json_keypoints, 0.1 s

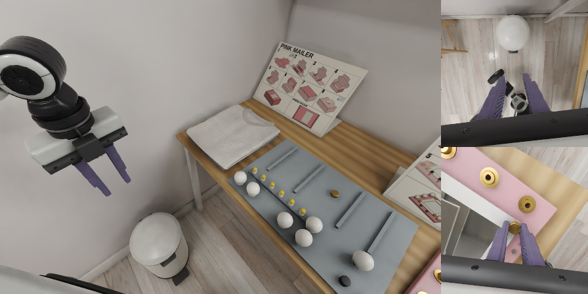R 125 -602 47, 0 0 -100, -94 33 0, 22. L 319 303 224, 0 0 -100, 86 -51 0, 36. Base. Camera 148 19 586, 67 16 -73, 23 -97 0
{"right": {"points": [124.0, -602.2, 166.6, 144.4, -608.8, 46.6, 104.7, -594.7, 46.5]}, "left": {"points": [319.2, 302.8, 343.6, 343.1, 288.8, 223.6, 295.2, 316.8, 223.6]}, "base": [0.0, 0.0, 0.000]}

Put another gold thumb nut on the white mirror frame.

{"right": {"points": [123.8, -601.9, 166.6, 131.4, -608.9, 46.6, 117.4, -594.4, 46.6]}, "left": {"points": [319.4, 302.6, 343.8, 343.3, 288.5, 223.8, 295.4, 316.6, 223.8]}}
